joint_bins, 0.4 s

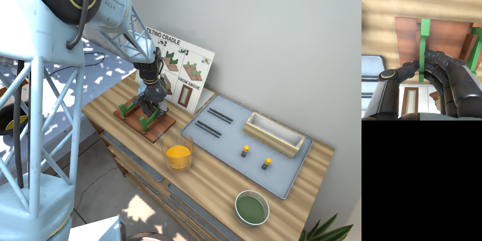R joints 36 33 10 110 -6 37 -59, 611 -282 79, 2 2 -100, 80 60 3, 7, tips 0 -16 175, 30 14 178, 0 14 178, -30 14 178. Torso joints 516. Base. Camera -10 -265 756, 62 -13 -78, -25 -97 -4

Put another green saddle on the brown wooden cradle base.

127 131 127 129 127 124 129 0 128 128 128 128 128 128 128 128 128 128 128 128 128 128 128 128
